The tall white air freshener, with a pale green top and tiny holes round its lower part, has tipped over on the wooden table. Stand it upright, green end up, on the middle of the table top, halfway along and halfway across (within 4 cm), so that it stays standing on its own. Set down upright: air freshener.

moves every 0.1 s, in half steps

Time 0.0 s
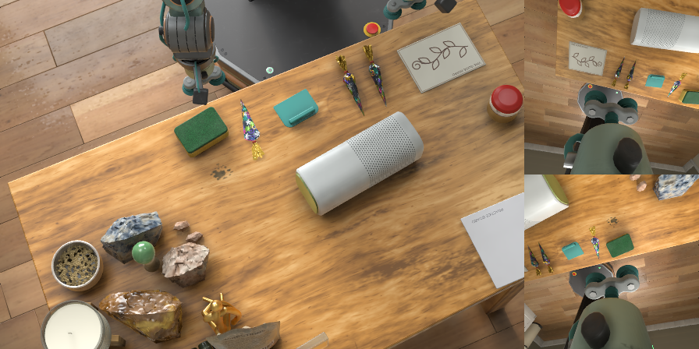C570 R451850423499600498408498460040e435745479 L545844455499600501409499460040e568756518

hold
R506500498
R513502495
R527506488
R542510480500498500500
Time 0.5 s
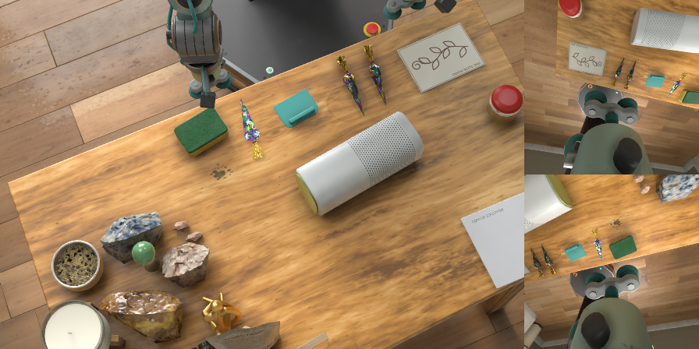C570 R455851421499600498408498460040e437746478 L545844455499600501409499460040e568757518

R556512473
R567514469500496500500
R575518466
R582522463500496500500
R584526462
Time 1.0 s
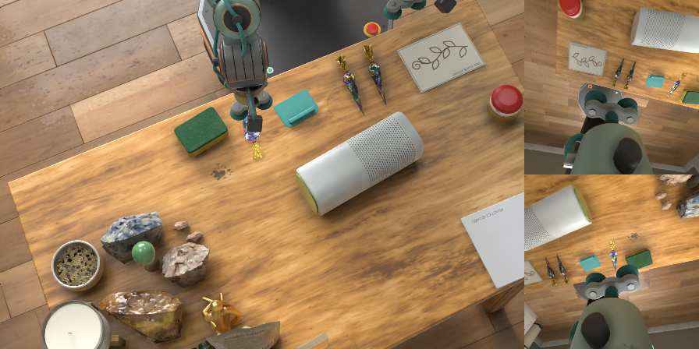C570 R475855412499600499410498457040e449754470 L545845455499600501409499460040e568757518

R585528460497496499500
R581530459497494499500
R577532461
R570534465499496498500
R565534467499496498500
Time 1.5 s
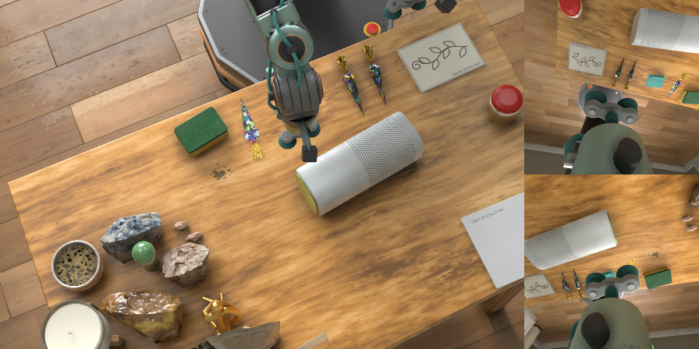C570 R495864401499600498411499453040e464769463 L545845455499600501409499460040e568757518

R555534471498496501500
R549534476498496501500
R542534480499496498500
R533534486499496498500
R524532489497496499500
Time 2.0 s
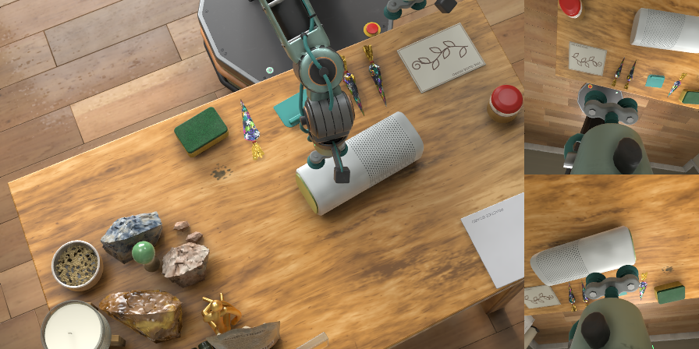C570 R507873396499600498413498450040e474784459 L545845455499600501409499460040e568757518

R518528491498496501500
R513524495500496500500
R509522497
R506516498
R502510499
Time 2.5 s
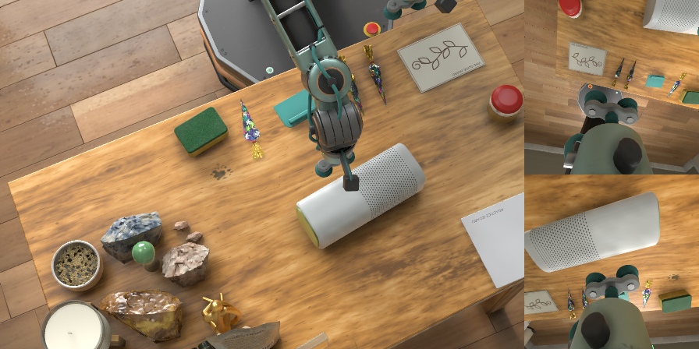C570 R510879394499600498414498448040e477791458 L545845455499600501409499460040e568757518

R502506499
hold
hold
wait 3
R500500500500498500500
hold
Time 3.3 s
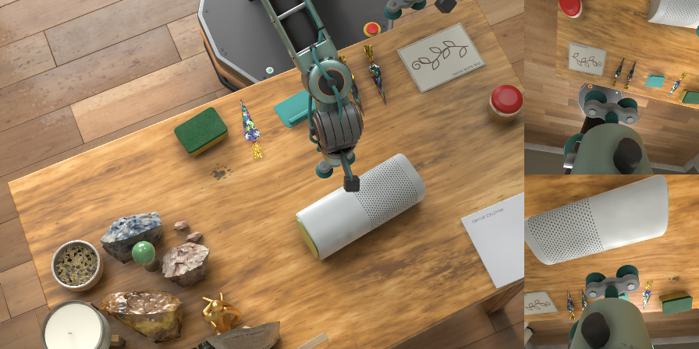C570 R510879394499600498415498448040e477792458 L545845455499600501409499460040e568757518

hold
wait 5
R498500494497500499500
R498500488
R496500478497500499500
R497502469495500498500
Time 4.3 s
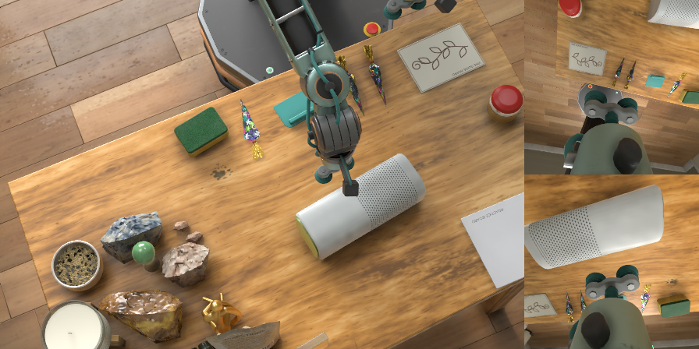C570 R509879391500600496415498448040e477794457 L545845455499600501409499460040e568757518

R497506463494500496500
R495506459492500495500
R495510459492500495500
R497512463492500495500
R498514471492500495500
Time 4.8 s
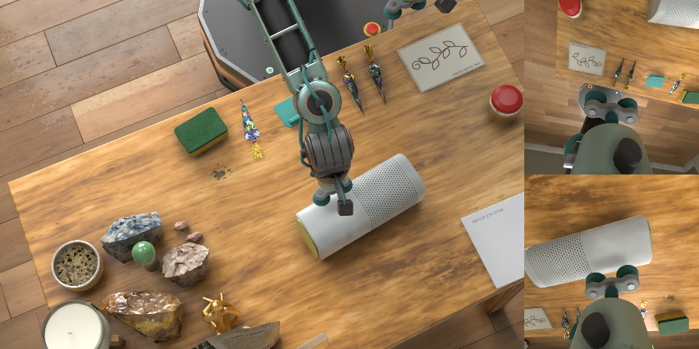C570 R508882382504599490415498448040e475803455 L545845455499600501409499460040e568757518

R499514475490500495500
R499516481492500496500
R500516487494500496500
R500516489
R500516494
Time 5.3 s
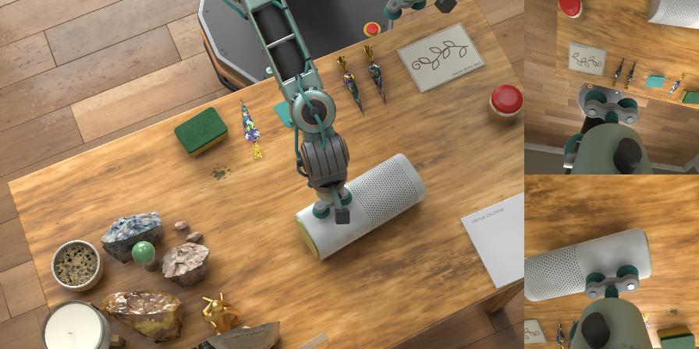C570 R508886377508599485415498448040e474809454 L545845455499600501409499460040e568757518

R501516497
R502514499
R502512499
R502510499
R500510500
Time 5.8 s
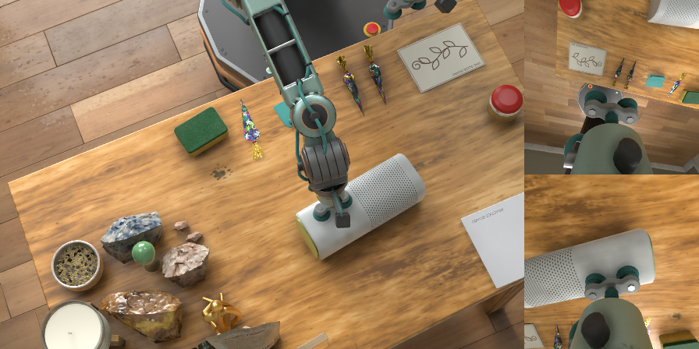C570 R509890376508598484415498448040e475814454 L545845455499600501409499460040e568757518

R500510500498500501460
R500508500
R500506500
L500500500
hold
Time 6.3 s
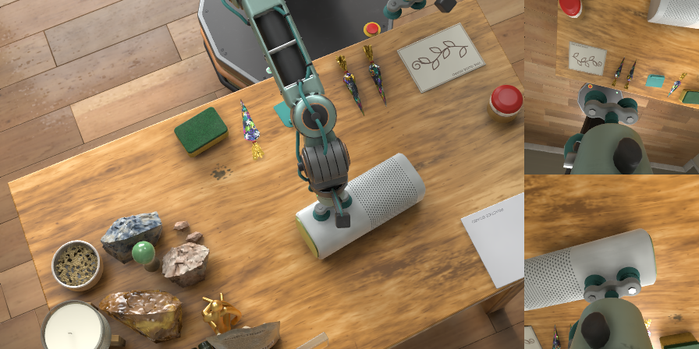C570 R508891376507598484415498448000e475815454 L545844456499600501409499460040e568757518

hold
hold
hold
hold
hold
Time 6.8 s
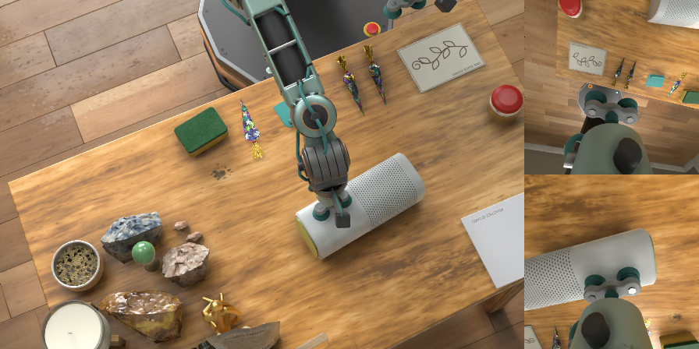C570 R508891377507598484415498448000e475815454 L545844456499600501409499460040e568757518

R501500497
R502496499
R502490499
R500484500
R499476503
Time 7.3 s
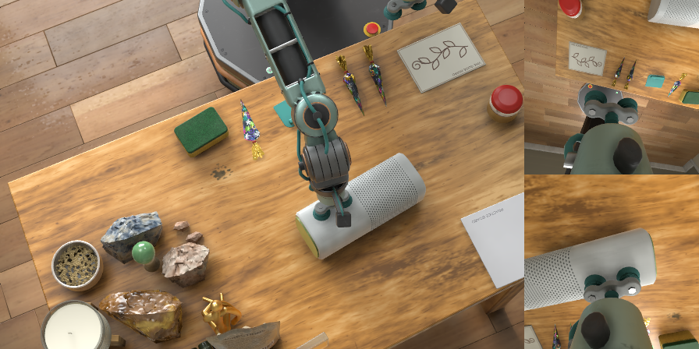C570 R508889377506598483415497448000e475813454 L545845455499600501409499460040e568757518

R498472505
R497466503501500497500
R495466504
R494466507
R493468511
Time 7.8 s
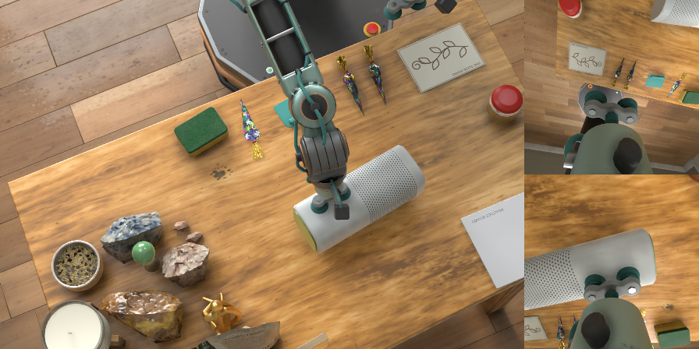C570 R507882378507598484415497448000e474804454 L545845455499600501409499460040e568757518

R492472512
R493478509
R495486504
R499494503
hold
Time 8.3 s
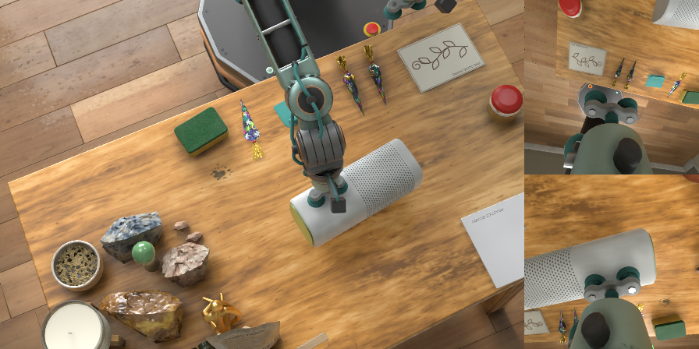C570 R506879379507598484415497448000e473798455 L545845455499600501409499460040e568757518

hold
R500494500500500496500
hold
R498494501499498498500
R499492503496496500500
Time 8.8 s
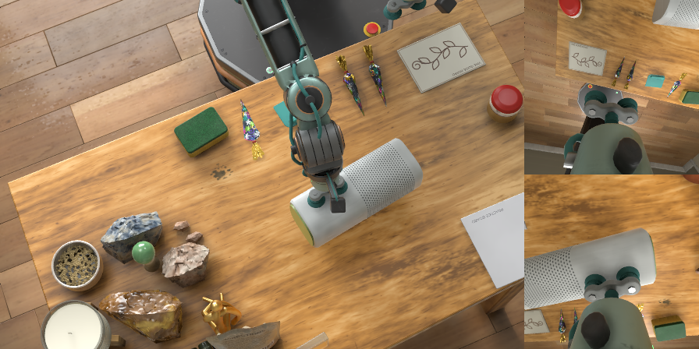C570 R506878379507598483415497447000e472797455 L545845455499600501409499460040e568756518

R499486503494496500500
R498482505490494502500
R498480505488492502500
R496476506484490504500
R493474505481488505500
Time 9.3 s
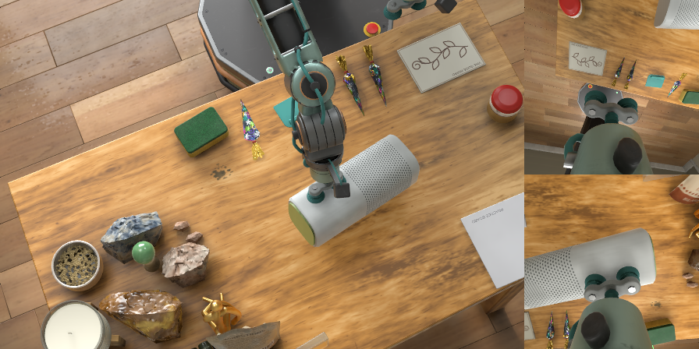C570 R505874380505596472419487442000e474789457 L545845455499600501409499460040e568757518

R492470507479486508500
R491470510477484508500
R488470509477484506500
R486472509477482506500
R486474509477484506500
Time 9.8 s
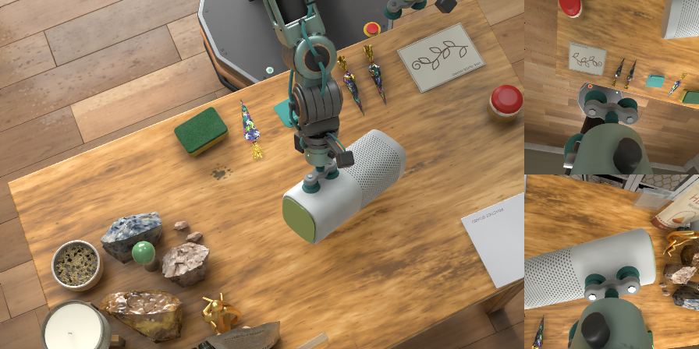C570 R502868382503588452431467436000e477777464 L545845455499600501409499460040e568757518

R487476511477484506500
R487476511477484508500
R486478509477484508500
R489482510477484506500e509480518
R486484509477484506500e508482516
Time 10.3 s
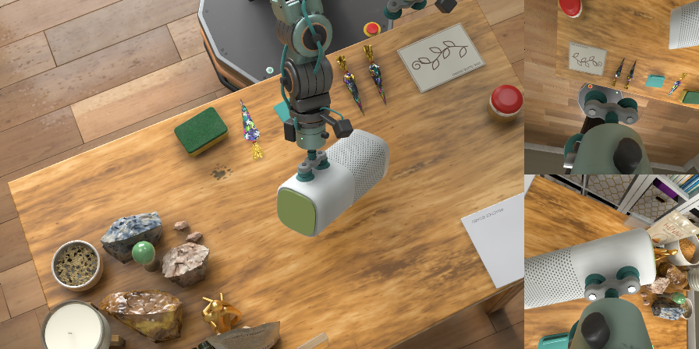C570 R499863385505575434444447436000e480769470 L545845455499600501409499460040e568757518

R486484509477486508500e510486515
R485486510476484509500e512490515
R485488510476484509500e511494513
R485486510475484507500e510496511
R485488510477484506500e512498508
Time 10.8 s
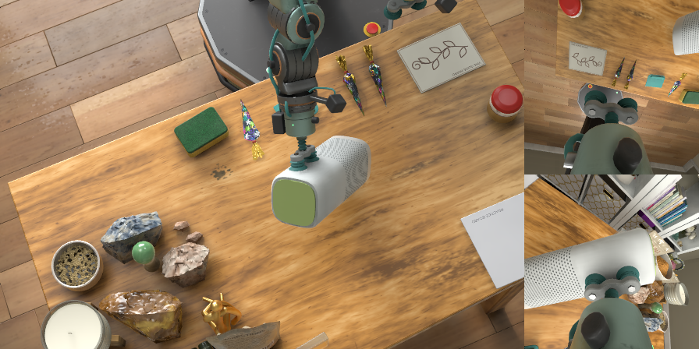C570 R495860387510558419458429443000e483767474 L545845455499600501409499460040e568757518

R486490509477484508500e504500500
R486492509476484509500e490502491
R486494509475484507500e487506488
R486496507475484507500e497512491
R486498507476484509500e506516493
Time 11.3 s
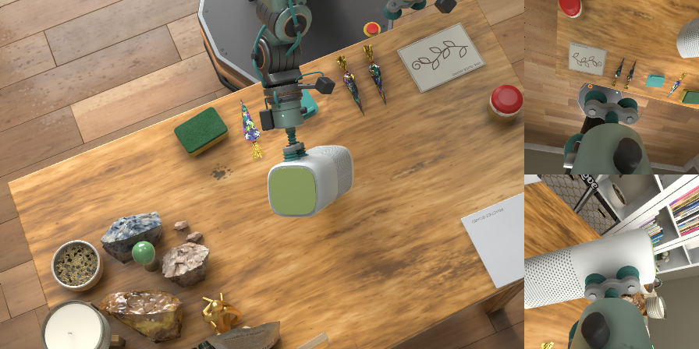C570 R492859389518540410473414456000e483768473 L545845455499600501409499460040e568757518

R488500509477484508500e502518489
R491502510477484508500e490518480
R489502506475484507500e487522477
R488504507475484507500e499530481
R489504506476484509500e510534488
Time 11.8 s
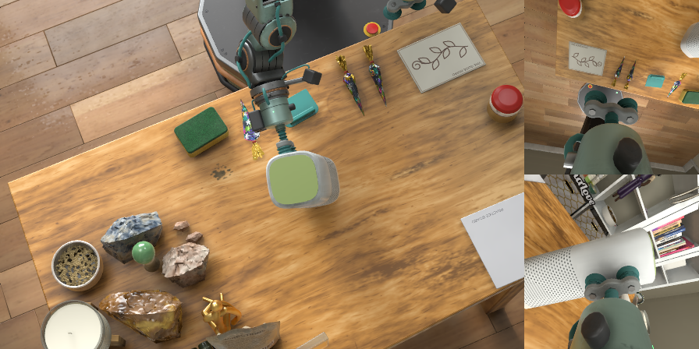C570 R489860391529521407486405474000e483773469 L545845455499600501409499460040e568756518

R492506507476484509500e517540489
R494508507475484507500
R495508504475484507500
R494510502479486508500
R496510501483490506500
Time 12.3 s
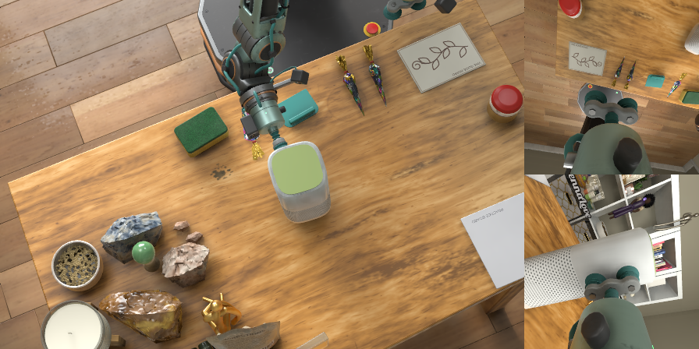C570 R487864392541505409496400493000e488785467 L545845455499600501409499460040e568756518

R497508503485492506500
R497504503486492503500
R499502503488494502500
R501500502
R501500502497498499500
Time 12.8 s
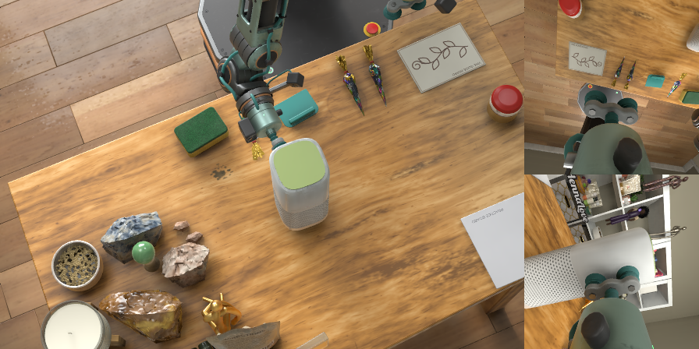C570 R487865392546499411499400501000e488790464 L545845455499600501409499460040e568756518

R501498502
hold
hold
R498500501498500501500
R497504499
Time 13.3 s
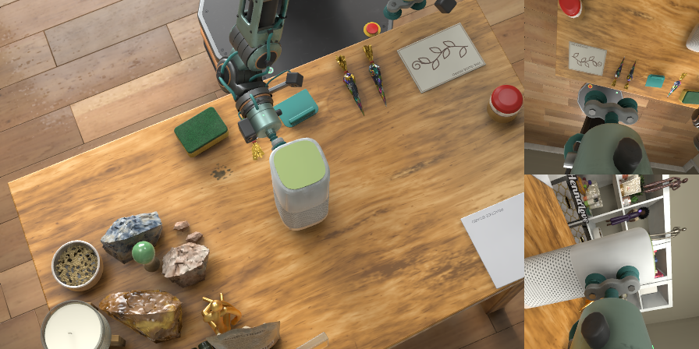C570 R486866393546499411500400501000e488791465 L545845455499600501409499460040e568756518

R497506499
R497506497497500499500
R497508497
R497508499497500499500
R498508501
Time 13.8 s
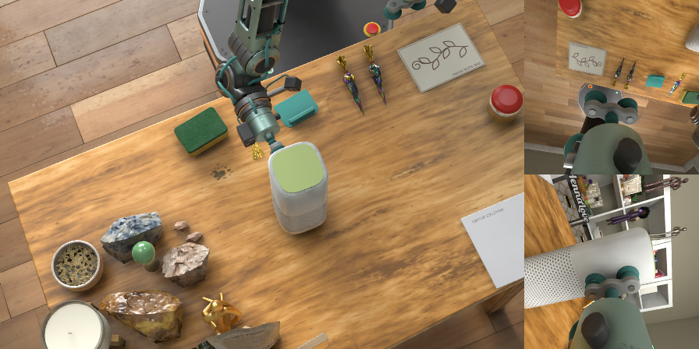C570 R486868392546498411500400502000e487794463 L545845455499600501409499460040e568756518

R500506500
R500504500
R501502502
hold
R501500502
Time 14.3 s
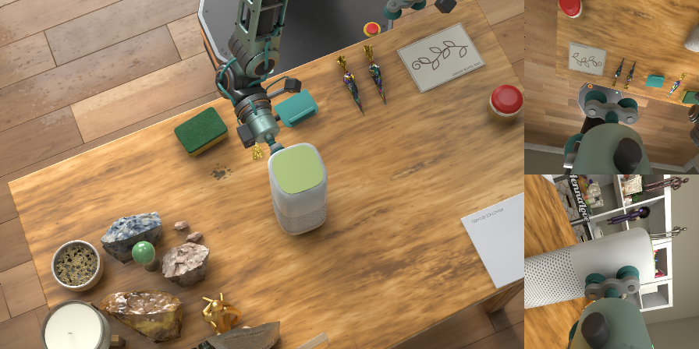C570 R486870392546498411500400502000e486795462 L545845455499600501409499460040e568756518

hold
hold
R500502500
hold
R502504499
R503504501
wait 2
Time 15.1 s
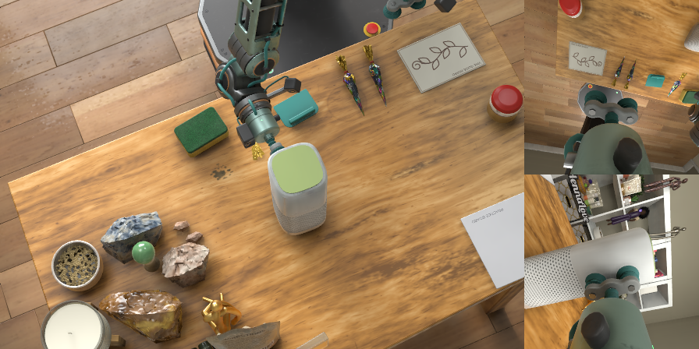C570 R486870392546497411499400503000e486796462 L545844456499600501409499460040e568756518

R502506499501500502530
hold
hold
hold
hold
